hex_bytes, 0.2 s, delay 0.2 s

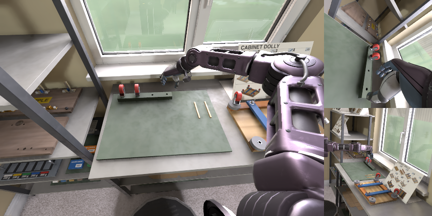R 38 403 501, 3 99 15, -92 -3 40, 50, tips 13 9 104, 18 70 106, 4 71 106, -11 71 102, -23 73 92. Base. Head -15 49. Camera 557, 0 75 66, 100 0 0

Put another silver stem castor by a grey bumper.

7FF8008018008008006138008008008008008008008008008008008008008008007F79C585E800800
